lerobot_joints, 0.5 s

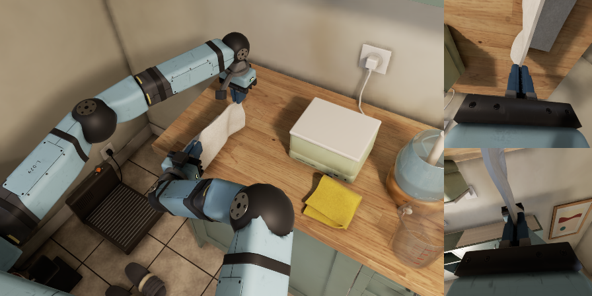R joints 104 -20 -130 82 -161 80 -51, 633 209 979, 99 16 -4, -16 99 -3, 3. L joints 93 11 -95 34 95 -90 21, 841 202 1004, 0 0 -100, 4 100 0, 3. Torso joints 239. Camera 186 -287 1775, 47 42 -77, 57 -82 -10
{"right_j1.pos": 104.1, "right_j2.pos": -19.9, "right_j3.pos": -129.8, "right_j4.pos": 81.9, "right_j5.pos": -160.8, "right_j6.pos": 80.0, "right_j7.pos": -51.1, "right_grip.pos": 3, "left_j1.pos": 93.0, "left_j2.pos": 10.6, "left_j3.pos": -94.8, "left_j4.pos": 34.1, "left_j5.pos": 95.2, "left_j6.pos": -90.2, "left_j7.pos": 21.1, "left_grip.pos": 3, "t1.pos": 238.8}

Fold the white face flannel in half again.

{"right_j1.pos": 102.7, "right_j2.pos": -20.4, "right_j3.pos": -129.1, "right_j4.pos": 80.1, "right_j5.pos": -161.3, "right_j6.pos": 79.3, "right_j7.pos": -59.2, "right_grip.pos": 0, "left_j1.pos": 92.3, "left_j2.pos": 12.1, "left_j3.pos": -93.6, "left_j4.pos": 34.6, "left_j5.pos": 96.2, "left_j6.pos": -89.4, "left_j7.pos": 20.1, "left_grip.pos": 0, "t1.pos": 238.4}
